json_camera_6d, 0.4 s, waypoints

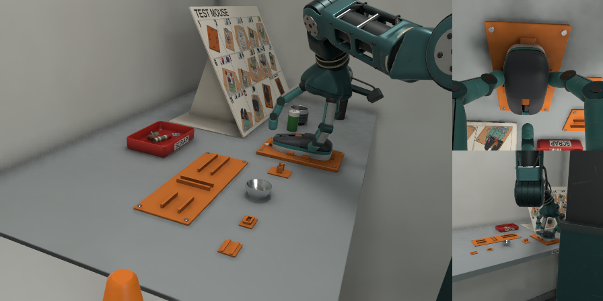R 163 -30 805, -25 87 42, -75 10 -66, 82, tips 0 -41 152, 32 18 152, -61 35 152. Base. Camera 307, 8 -92 -38
{"arm": {"position": [0.163, -0.030, 0.805], "rotation": [0.616, 0.475, -0.628, -0.747, 0.099, -0.657], "gripper": 0.082, "thumb": [0.000, -0.041, 0.152], "index": [0.032, 0.018, 0.152], "middle": [-0.061, 0.035, 0.152]}, "base": [0.000, 0.000, 0.000]}

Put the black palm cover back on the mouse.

{"arm": {"position": [0.164, -0.027, 0.805], "rotation": [0.616, 0.476, -0.628, -0.747, 0.099, -0.657], "gripper": 0.067, "thumb": [0.000, -0.036, 0.151], "index": [0.026, 0.015, 0.151], "middle": [-0.061, 0.035, 0.152]}, "base": [0.000, 0.000, 0.001]}
